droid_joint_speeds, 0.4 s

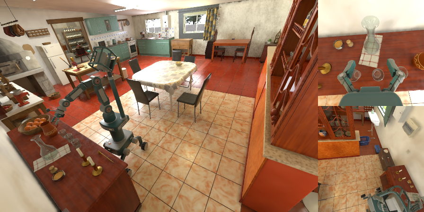R joints 11 -6 115 0 21 0, 518 -96 298, 76 -15 -63, -19 -98 0, 69. Base. Camera 921 1210 1000, -73 -39 -56, -41 91 -10

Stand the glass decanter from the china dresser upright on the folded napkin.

[0.00, -0.02, -0.04, -0.01, 0.13, 0.00, 0.01, 0.000, 0.000, 0.000]
